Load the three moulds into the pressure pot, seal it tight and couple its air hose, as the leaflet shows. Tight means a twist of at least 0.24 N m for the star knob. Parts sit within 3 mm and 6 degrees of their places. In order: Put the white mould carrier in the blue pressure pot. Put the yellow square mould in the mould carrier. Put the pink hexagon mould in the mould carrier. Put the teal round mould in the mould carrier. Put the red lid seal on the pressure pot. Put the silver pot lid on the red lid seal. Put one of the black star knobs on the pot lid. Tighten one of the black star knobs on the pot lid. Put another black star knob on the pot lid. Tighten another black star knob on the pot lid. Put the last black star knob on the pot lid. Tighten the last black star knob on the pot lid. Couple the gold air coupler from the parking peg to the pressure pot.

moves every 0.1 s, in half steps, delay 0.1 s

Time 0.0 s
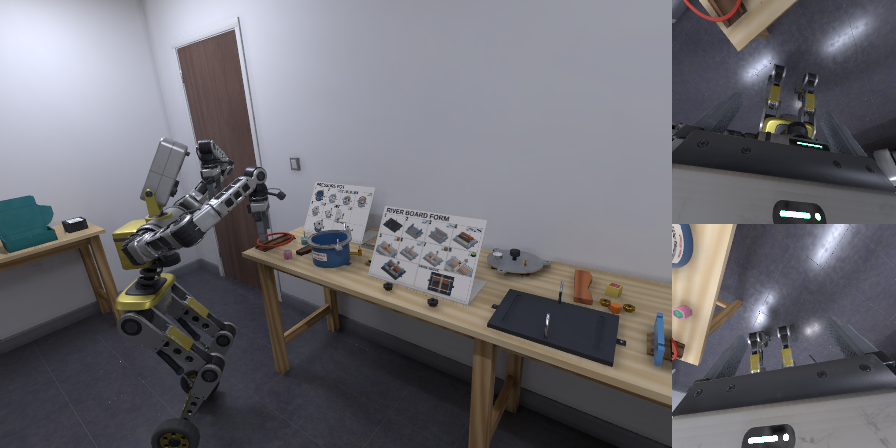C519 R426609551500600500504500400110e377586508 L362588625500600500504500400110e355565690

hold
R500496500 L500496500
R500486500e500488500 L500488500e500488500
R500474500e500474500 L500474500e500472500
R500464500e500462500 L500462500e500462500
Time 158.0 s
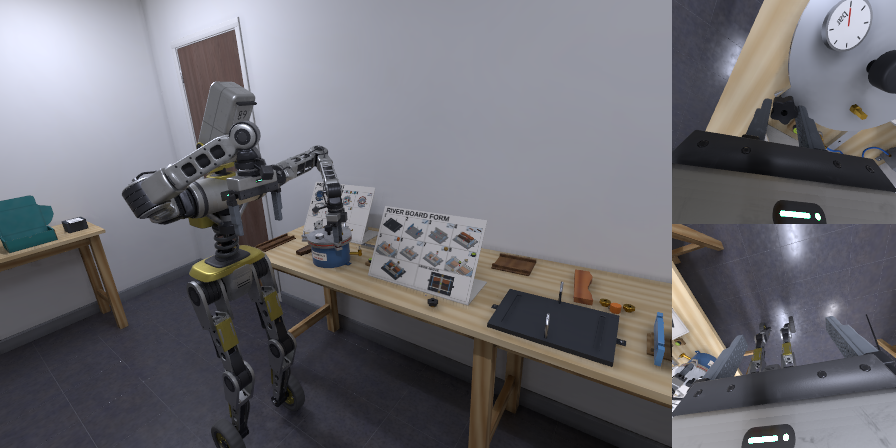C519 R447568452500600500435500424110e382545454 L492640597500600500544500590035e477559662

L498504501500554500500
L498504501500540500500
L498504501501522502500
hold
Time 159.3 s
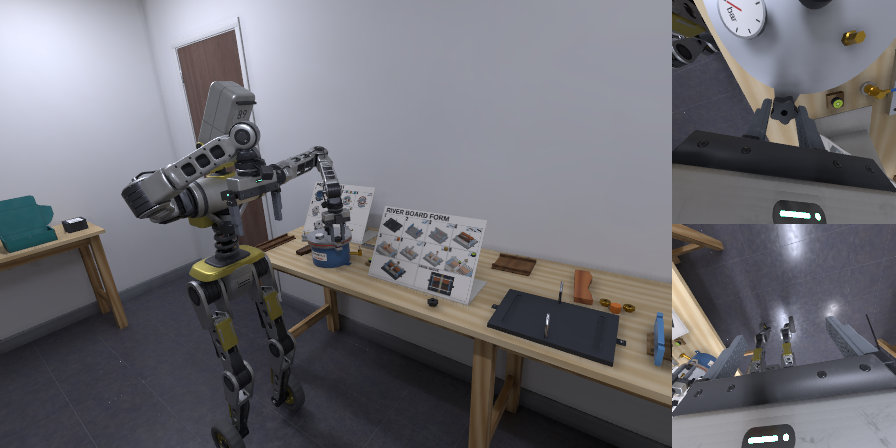C519 R447569452500600500435500424110e382545454 L492640597500600500597500523035e477559662

L498502501500590500500
L499504503500592500500
L499504503500592500500
L499504503500590500500
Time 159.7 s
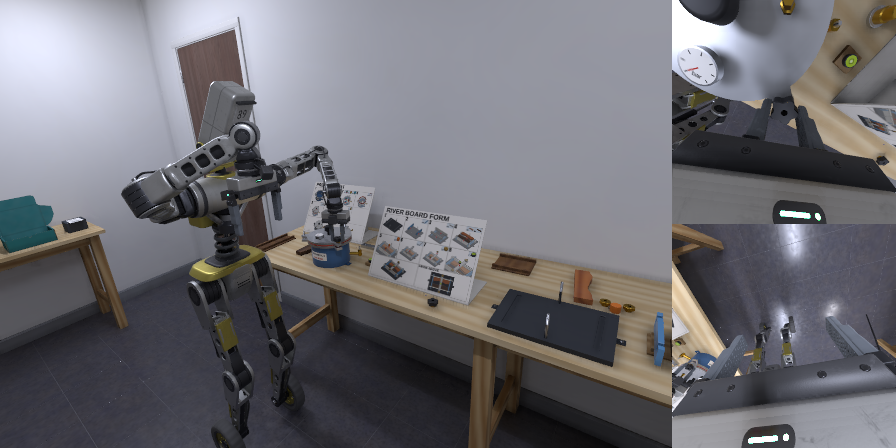C519 R447569452500600500435500424110e382545454 L492640597500600500586500448035e477559662

L499504503500592500500
L501504502500592500500
L501504502500590500500
L501504502500590500500
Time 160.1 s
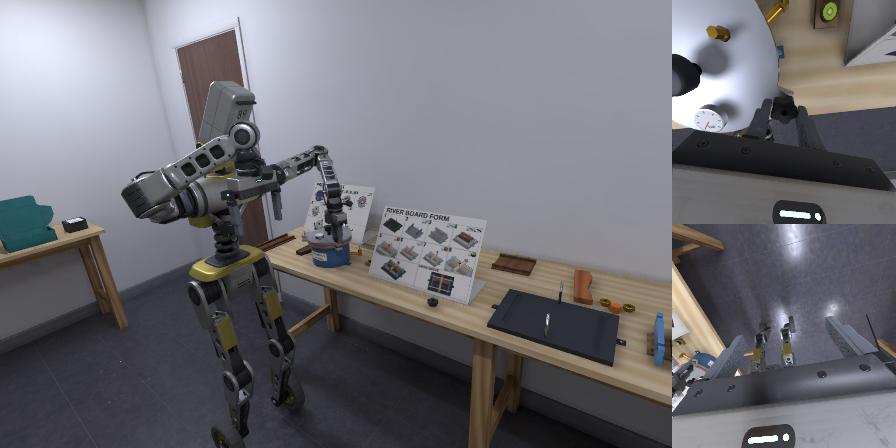C519 R447569452500600500435500424110e382545454 L491640597500600500534500406035e477558662

L501504502500592500500
L501504502500592500500
L501504502500592500500
L501504502500592500500
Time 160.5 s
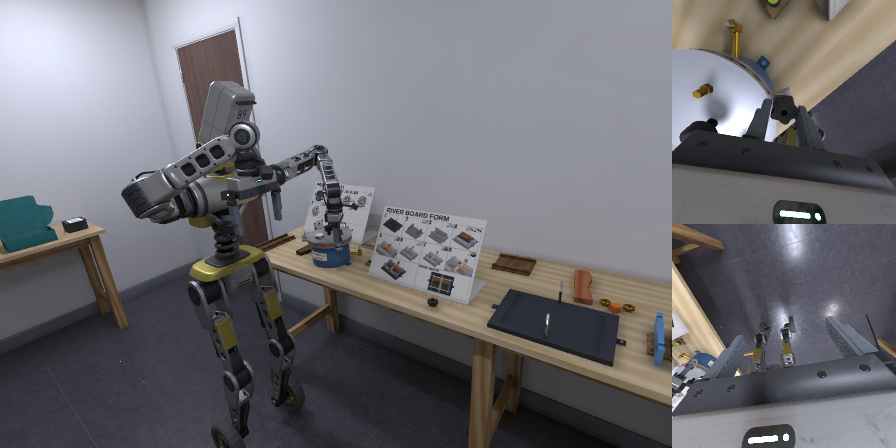C519 R447569452500600500435500424110e382545454 L491640597500600500465500406035e477558662

L502504499500590500500
L502504499500588500500
L500504500500572500500
L500504500500552500500
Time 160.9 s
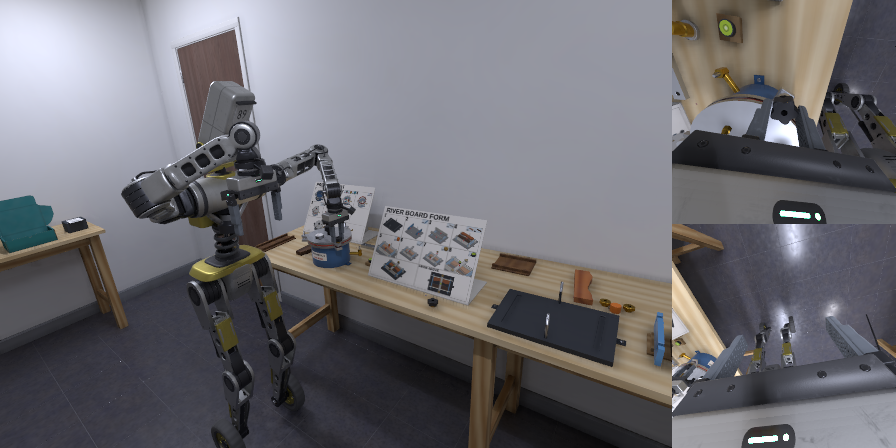C519 R447568452500600500435500424110e382545454 L491640597500600500417500444035e477557662

L500504500500528500500
hold
hold
L500500500
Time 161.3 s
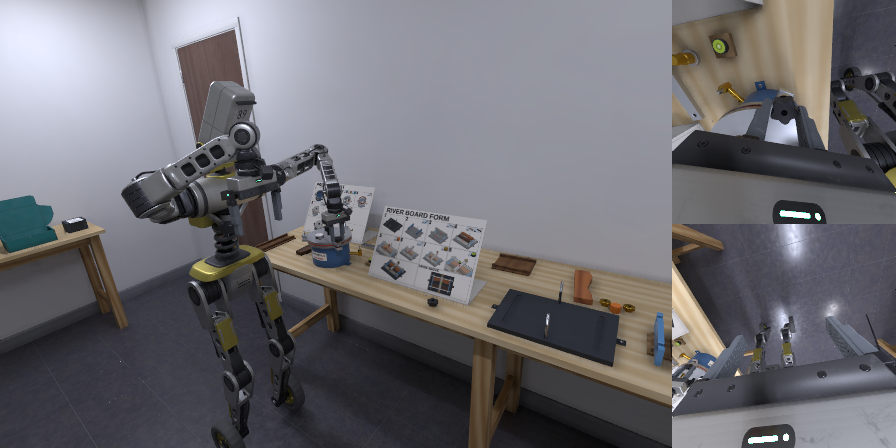C519 R447569452500600500435500424110e382545454 L491640597500600500411500455035e477557662

L500496500
L500494500500500500500
L500492500
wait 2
L502494499500500500516
L501498497
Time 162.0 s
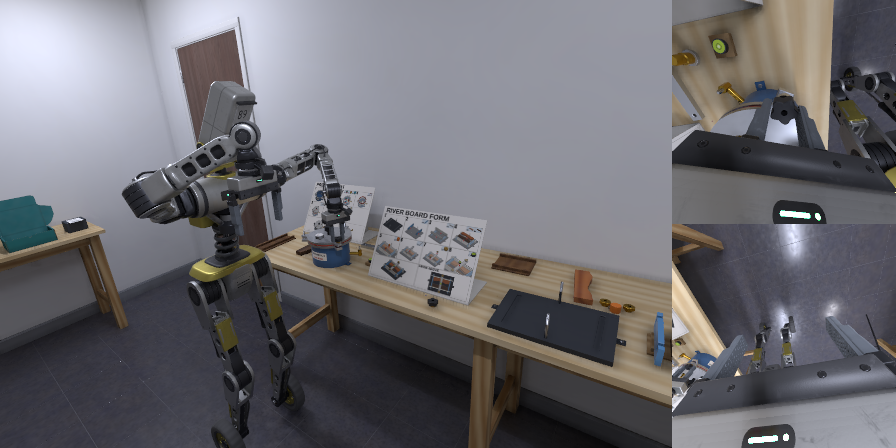C519 R447568452500600500435500424110e382545454 L491640597500600500410500456036e477557662

hold
L500502500500494500500
L500502500500470500500
L498502501500440500500
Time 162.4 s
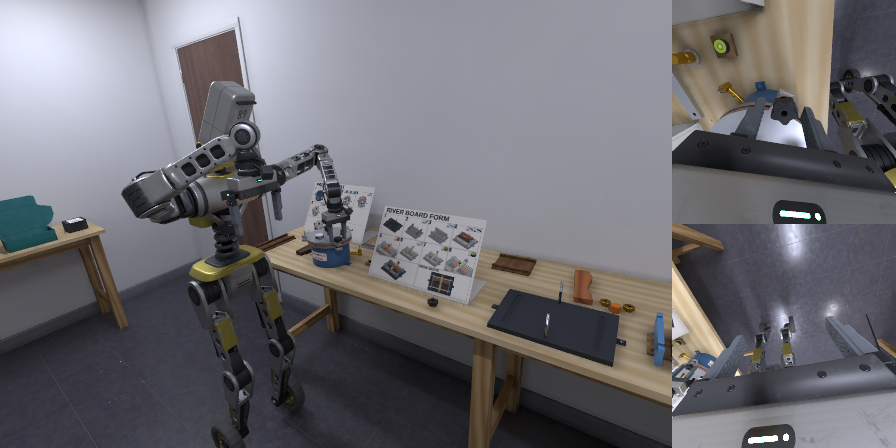C519 R447569452500600500435500424110e382545454 L492640597500600500415500447051e477557662

L498502501500416500500
L500502500500402500500e497508504
L500502500500398500500
L500500500500396500500
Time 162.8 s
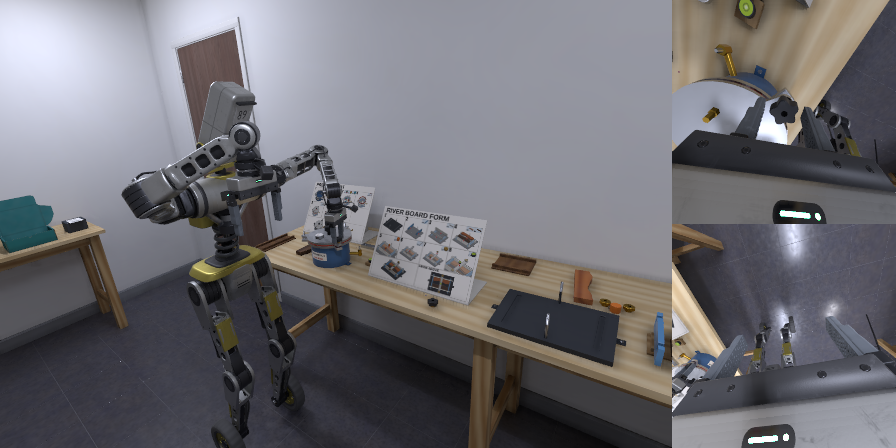C519 R447569452500600500435500424110e382545454 L491640597500600500469500405051e477558662

L500500500500396500500
L500500500500396500500
L500500500500396500500
L500500500500396500500
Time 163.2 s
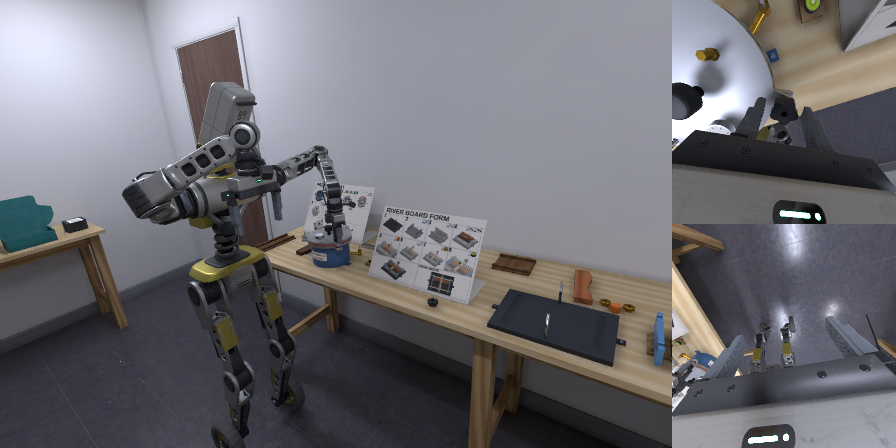C519 R447569452500600500435500424110e382545454 L492640597500600500545500411051e477558662

L500500500500396500500
L500500500499396498500
L500500500499396498500
L500500500500398500500
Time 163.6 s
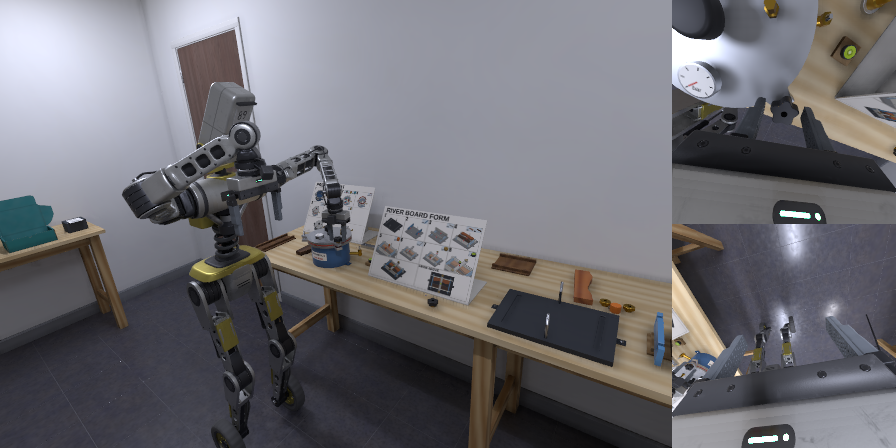C519 R447569452500600500435500424110e382545454 L492640597501600500595500469051e476558662

L500500500500398500500
L500500500500396500500
L500500500500396500500
L500500500500396500500
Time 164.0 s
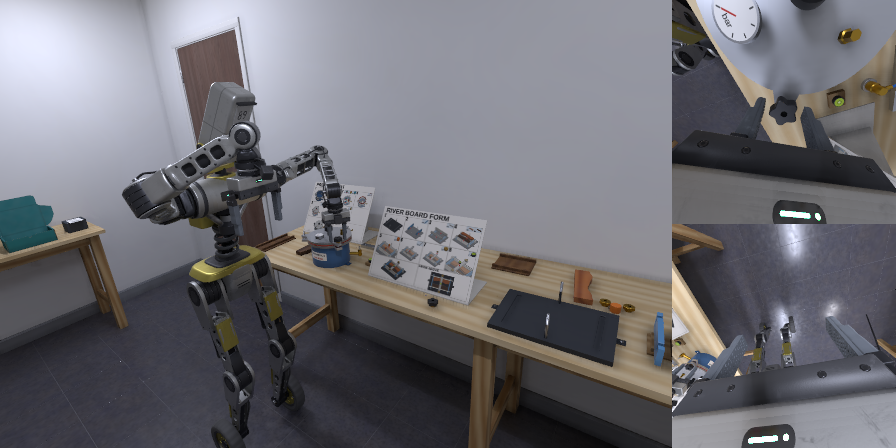C519 R447569452500600500435500424110e382545454 L492640597500600500589500545051e477558662

L500500500500396500500
L500500500500396500500
L500500500500396500500
L500500500500396500500
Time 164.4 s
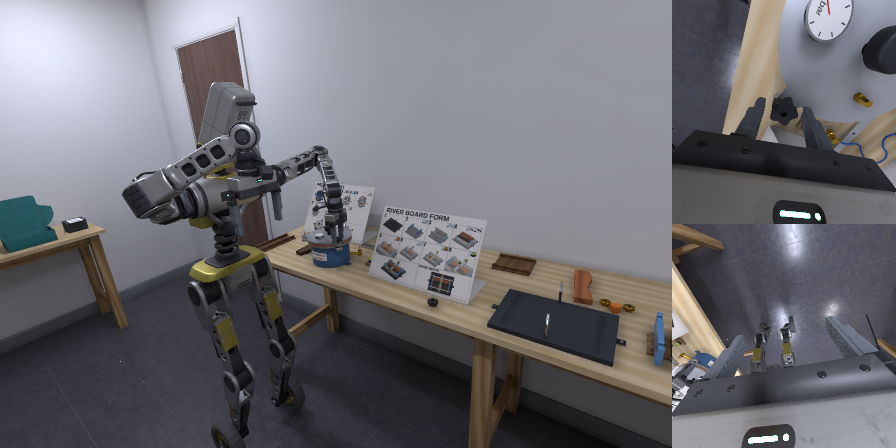C519 R447569452500600500435500424110e382545454 L492640597500600500540500591051e477559662

L500500500500396500500
L500502500500396500500
L500500500500396500500
L500500500500396500500
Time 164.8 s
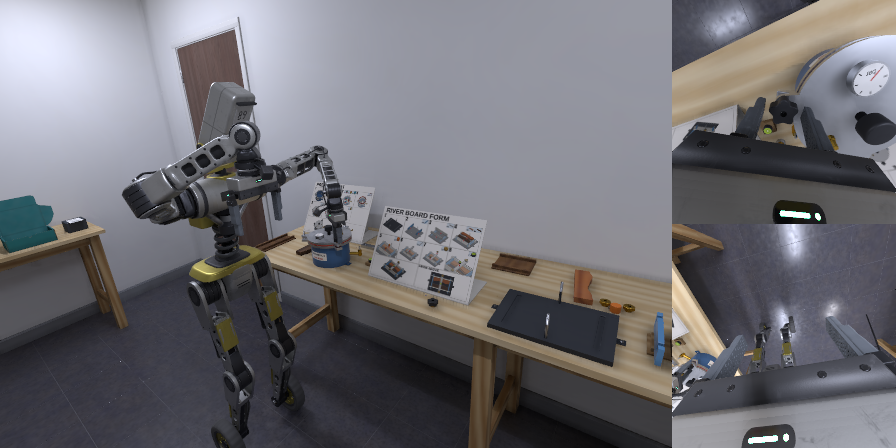C519 R447569452500600500435500424110e382545454 L492640597500600500455500589051e476559662

L500500500500396500500e499508503
L500500500500398500500
L500500500500410500500
L498502501500426500500
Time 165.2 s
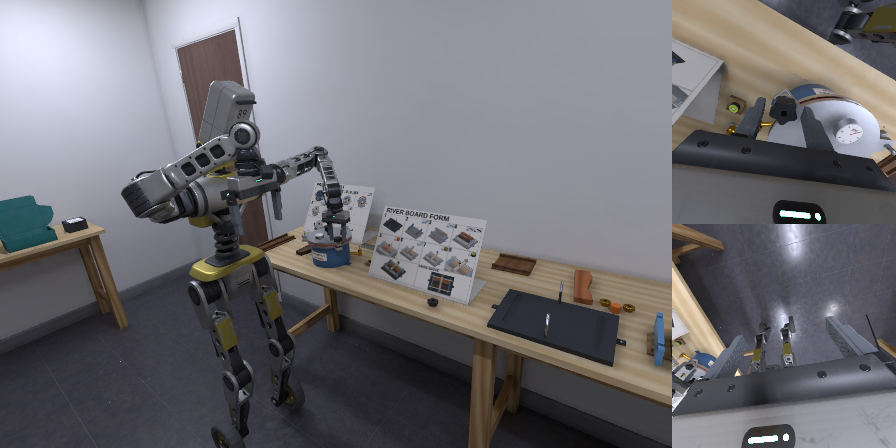C519 R447569452500600500435500424110e382545454 L492640597500600500406500535051e476559663

L499500498500458500500
L500500500500486500500
hold
hold
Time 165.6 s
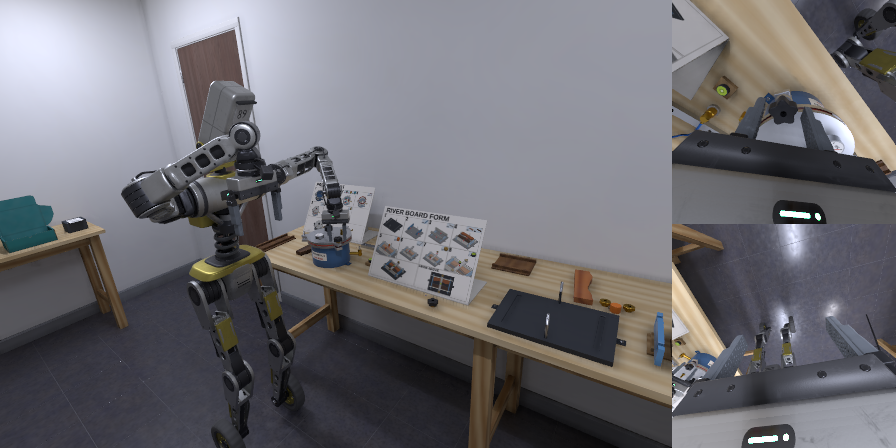C519 R447569452500600500435500424110e382545454 L491641597500600500401500516051e476559663

L500500500500500500460
L500500500500500500460
L500498500500500500460
L498498501500500500490
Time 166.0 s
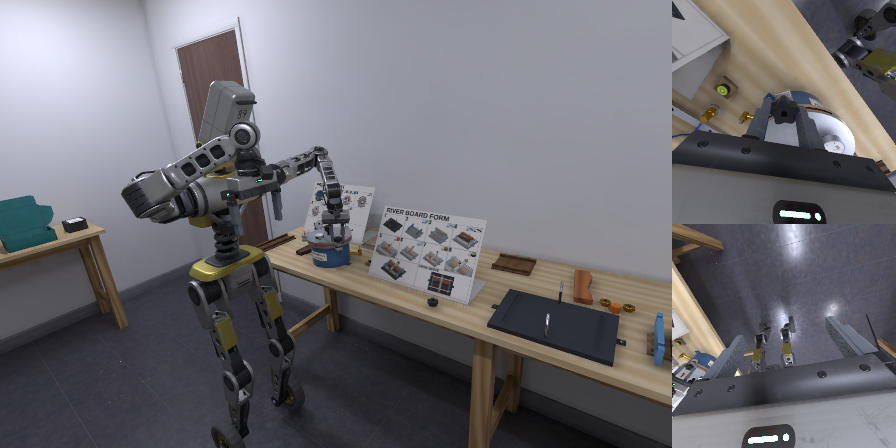C519 R447569452500600500435500424110e382545454 L492641597500600500401500516035e476559663

L498500501500500500490
L498500501500500500490
L498498501500504500500
L498498501500524500500
L500498500500548500500
L498498501500568500500
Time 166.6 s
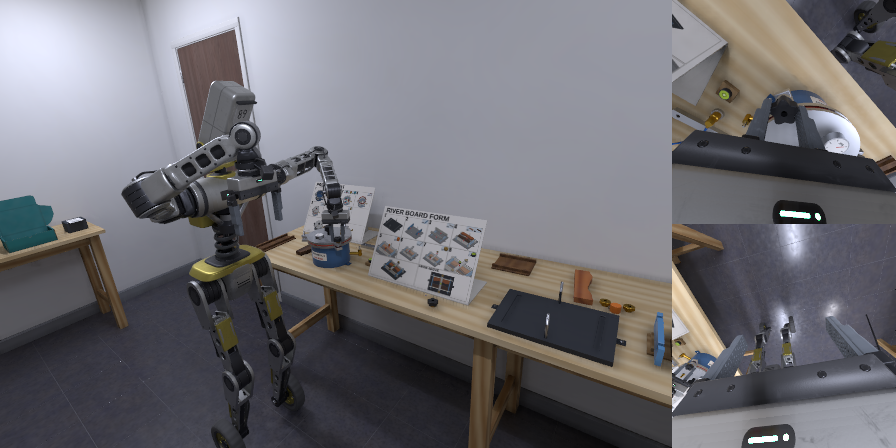C519 R447569452500600500435500424110e382545454 L492641597500600499404500528035e476559663

L498498501500584500500
L498498501502590499500
L498498501500592500500
L498498501500592500500
